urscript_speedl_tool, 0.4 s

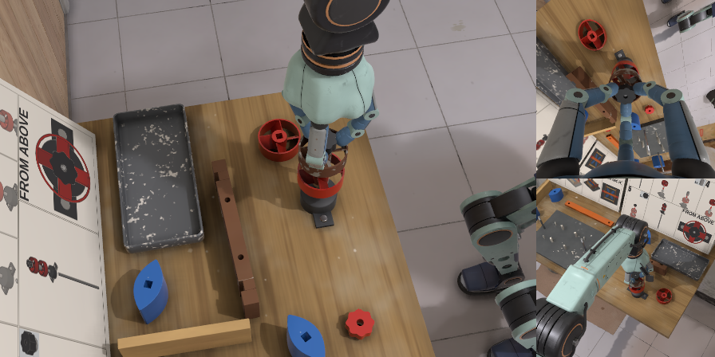R 57 680 456, 1 100 0, 70 0 -71, 24, tips 0 -20 146, 17 11 147, -17 10 146. Base. Camera 1684, -1 86 51, 100 1 0

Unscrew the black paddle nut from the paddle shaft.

speedl(in_tool([0.000, 0.001, 0.000, 0.01, 0.00, -1.20]), a=5)
rq_move(238)
set_thumb([0.000, -0.003, 0.000])
set_index([0.003, 0.001, 0.002])
set_middle([-0.004, 0.003, 0.002])
set_base([0.000, 0.000, 0.000])
